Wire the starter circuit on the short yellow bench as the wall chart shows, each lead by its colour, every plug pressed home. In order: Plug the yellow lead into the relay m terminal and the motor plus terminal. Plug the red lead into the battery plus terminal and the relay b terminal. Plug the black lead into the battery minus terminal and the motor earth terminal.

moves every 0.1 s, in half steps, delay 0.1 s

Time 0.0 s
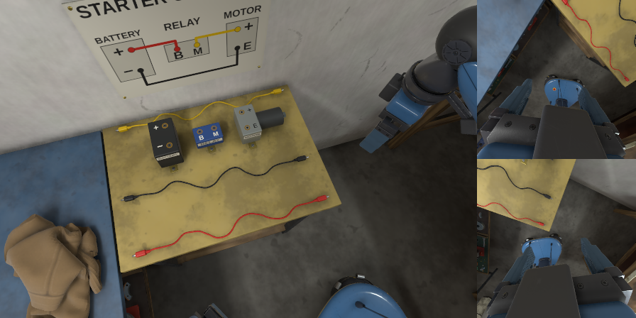C566 R573621320500600500566500575094e621586261 L485617229500600500566500575094e541583178

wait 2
B502502498
B505503496
B508505494
B511506492
B513508490
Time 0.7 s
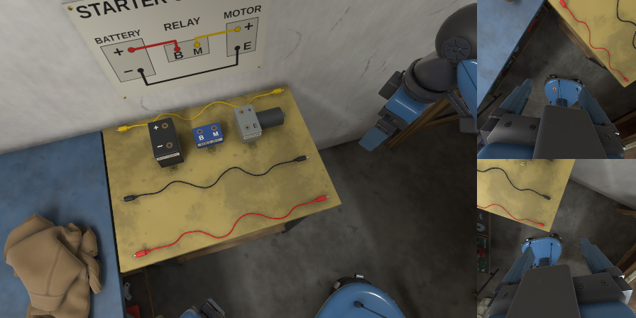C566 R572620322500600500567500574094e619586262 L483617232500600500567500574094e538583180

B515510489
L500500500 B517511487
B519512485
B521513484
B523515483
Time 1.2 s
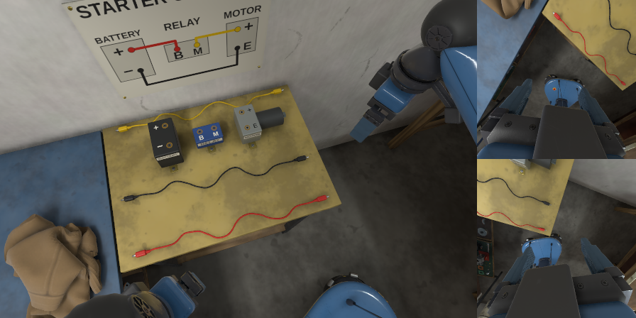C566 R569621327500600500571500570094e613586264 L475617242500600500571500570094e527583187

B525516481
B527516479
B529517478
B530518478
B531519477
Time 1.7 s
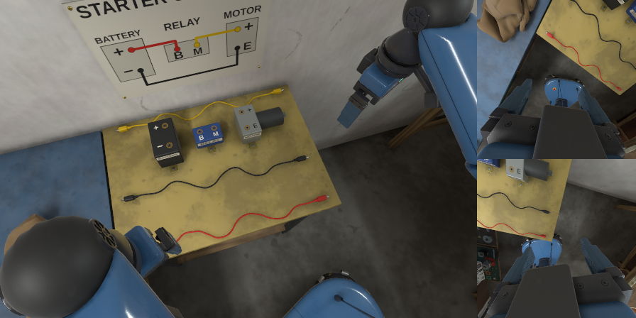C566 R564621335500600500576500564094e603586269 L463617258500600500576500565094e511583199

B532520476
B532520475
B533520474
B534521474
B534521474
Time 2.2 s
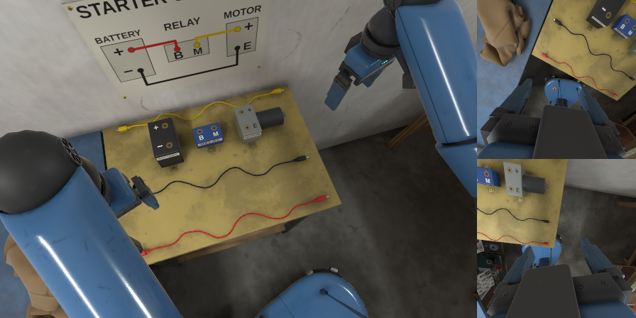C566 R559621345500600500582500557094e592586276 L452617278500600500582500557094e494583215

B534521474
B534521475
B534521475
R501498498 B533520475
B532520475
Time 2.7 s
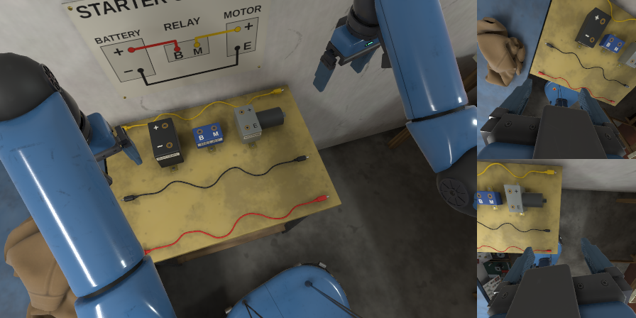C566 R555621355500600500588500548094e581586283 L442617300500600500587500548094e477583233

B531519476
B531518477
B530518478
B528518478
B526516480
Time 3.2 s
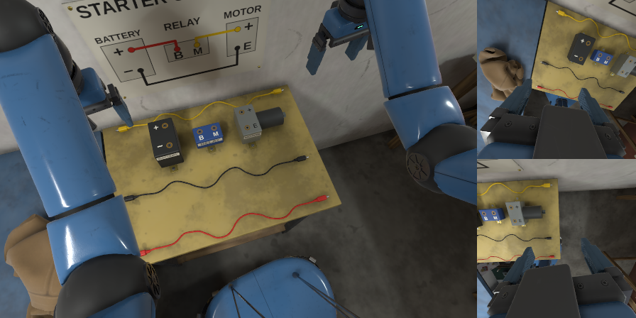C566 R553621364500600500591500541094e574586290 L436617318500600500591500541094e467583247

B524515482
B522514483
B521513484
B519512486
B516510487
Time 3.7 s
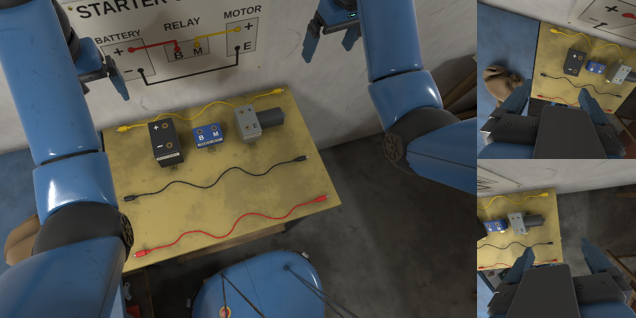C566 R552621373500600500594500534094e566586297 L431617335500600500594500535094e456583263

B514509489
B512508491
B509506493
B506504495
B504503497
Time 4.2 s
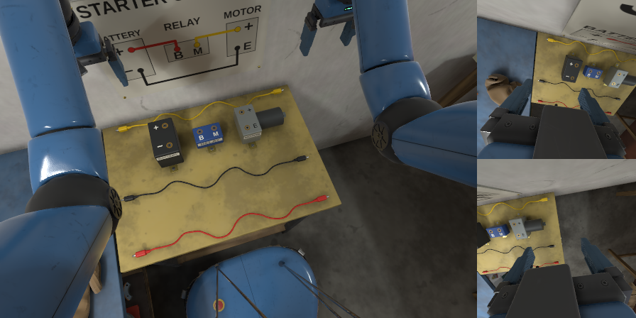C566 R551621376500600500595500531094e563586300 L429618342500600500595500531094e452583270

hold
hold
hold
R500500500501492496461 L498502499499508502465
R497504503501482492500 L494506500498518506500
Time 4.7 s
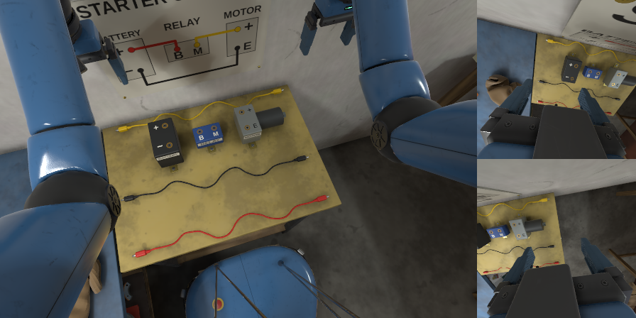C566 R552621376500600500595500532094e563586301 L429617343500600500595500530094e452583270

R493506502497470486500 L492508499493530508500
R491506501495460479500 L491510496489540511500
R490508498493454474500 L489510494484548513500
R488508498491450473500 L488510491482552513500
R488506498489448472500 L488510491481552512500
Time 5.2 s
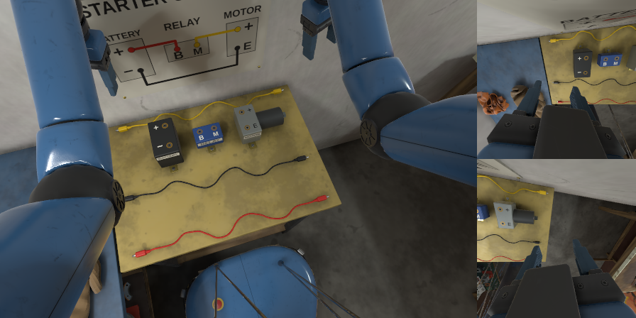C566 R549623376521598499573485567055e557584302 L426620342488599491599511489059e454581272

R490504498489448472500 L488510491480552514500
R489504502489450472500 L486510497480554514500
R488504510491450473500 L483512504480554514500
R483504521491448473500 L482512513481552512500
R482506530489448472500 L480514520482552513500
